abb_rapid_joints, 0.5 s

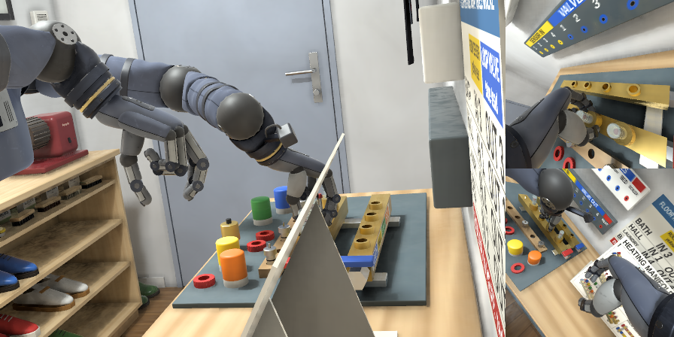R joints 97 69 -96 133 -118 67 -121, 458 -221 214, 0 1 -100, 98 20 0, 40, tips 15 19 124, 24 74 125, 7 74 125, -10 40 66, -22 39 59. L joints 74 7 -88 72 39 -93 102, 628 23 79, 0 0 -100, -80 -60 0, 25, tips 16 -27 124, 23 -67 124, 6 -67 124, -10 -40 62, -21 -40 55. Torso joints 756. Base. Camera 689 -990 399, -15 97 -21, 98 12 -14
T_ROB_R: MoveAbsJ [97.5,69.4,-95.6,133.4,-118.0,67.3,-121.2], vmax, fine, tool0;
T_ROB_R: g_MoveTo 40.4;
T_ROB_R: Set_thumb [15.1,19.0,124.2];
T_ROB_R: Set_index [23.7,74.4,124.9];
T_ROB_R: Set_middle [6.5,74.4,124.7];
T_ROB_R: Set_ring [-10.2,40.5,65.9];
T_ROB_R: Set_little [-21.8,39.0,59.4];
T_ROB_L: MoveAbsJ [74.3,7.0,-88.3,71.6,39.2,-92.9,102.3], vmax, fine, tool0;
T_ROB_L: g_MoveTo 24.8;
T_ROB_L: Set_thumb [15.9,-27.2,123.6];
T_ROB_L: Set_index [23.4,-66.7,124.2];
T_ROB_L: Set_middle [6.3,-67.4,124.2];
T_ROB_L: Set_ring [-9.7,-40.3,61.7];
T_ROB_L: Set_little [-20.9,-39.7,55.4];
Set_torso [755.6];
Set_base [0.0,0.0,0.0];

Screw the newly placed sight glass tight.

T_ROB_R: MoveAbsJ [97.6,69.3,-95.5,133.2,-117.8,67.4,-121.4], vmax, fine, tool0;
T_ROB_R: Set_thumb [15.3,19.1,124.2];
T_ROB_R: Set_index [23.7,74.6,124.9];
T_ROB_R: Set_middle [6.6,74.2,124.4];
T_ROB_R: Set_ring [-10.3,40.8,65.9];
T_ROB_R: Set_little [-21.5,38.9,59.4];
T_ROB_L: MoveAbsJ [77.1,22.7,-92.4,83.2,50.7,-55.7,52.1], vmax, fine, tool0;
T_ROB_L: g_MoveTo 9.8;
T_ROB_L: Set_thumb [14.9,-39.9,120.7];
T_ROB_L: Set_index [23.2,-63.4,123.4];
T_ROB_L: Set_middle [6.3,-62.2,122.9];
T_ROB_L: Set_ring [-9.6,-40.7,57.4];
T_ROB_L: Set_little [-20.7,-40.1,52.1];
Set_torso [754.4];
Set_base [0.1,0.0,0.0];
